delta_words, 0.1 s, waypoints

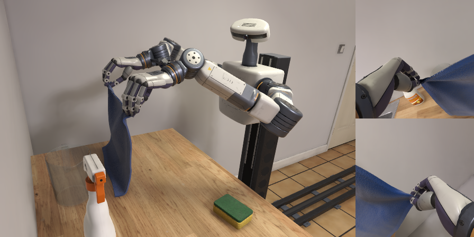R -236 243 906, -52 82 -24, -75 -58 -34, 0, tips 19 44 122, 22 61 126, 4 56 125, -12 53 121, -28 55 109. L -123 244 656, -43 86 -29, 70 52 49, 0, tips 14 -39 125, 21 -53 126, 3 -52 126, -13 -47 121, -28 -49 110. Camera 521, 2 38 93, 100 -4 0

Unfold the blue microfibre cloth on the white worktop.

R right 34 down 31 away 15 tipaway 1 tipright 1t499511495i499490497m501497498r500500500 L right 33 down 31 away 14 tipnear 1 cw 1 tipleft 1t502481493i499512496m501506497r500499501l500499500
